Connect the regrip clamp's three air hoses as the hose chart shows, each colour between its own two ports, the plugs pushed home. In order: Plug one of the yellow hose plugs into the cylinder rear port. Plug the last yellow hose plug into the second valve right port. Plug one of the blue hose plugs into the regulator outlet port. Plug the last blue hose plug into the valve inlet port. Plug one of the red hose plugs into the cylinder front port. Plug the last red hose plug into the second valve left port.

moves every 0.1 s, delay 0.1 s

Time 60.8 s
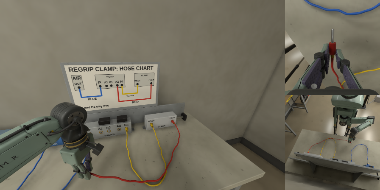C521 R445598312500600499522501598015e410558229

R520500545501529500500e498501555
R520500546501529500500e502501554
R519500546501529500500e505503553
R519500545501529500500e508505551
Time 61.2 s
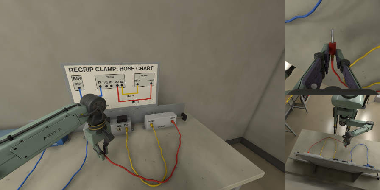C521 R454599331500600499561500579015e408559253

R519501544501529500500e511505549
R517504544501529500500e514498542
R514507545501529500500e517493538
R508512542501525500500e514501533
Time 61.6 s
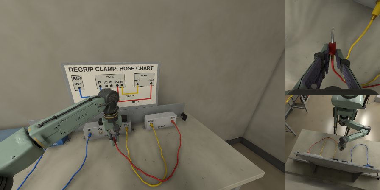C521 R461600350500600499588500547015e413560274

R503516537501520500500e510510528
R499518527501512500500e506511519
R497516519
R497509509
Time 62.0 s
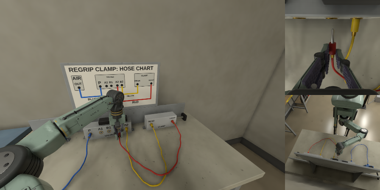C521 R463606364500600499597500523015e418562287

hold
hold
hold
R499500503
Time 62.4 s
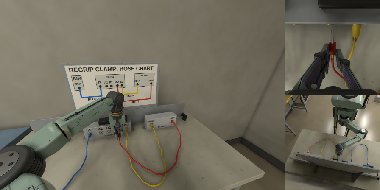C521 R462608365500600500597500524015e418563288

R498500505
R498501506
R498501507
R498500509
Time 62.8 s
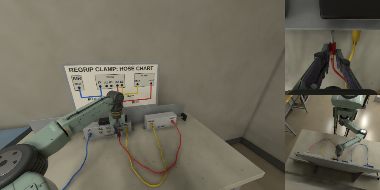C521 R461608368500600500597500524015e419564289

R497500510
R497500510
R497500510
R497500511
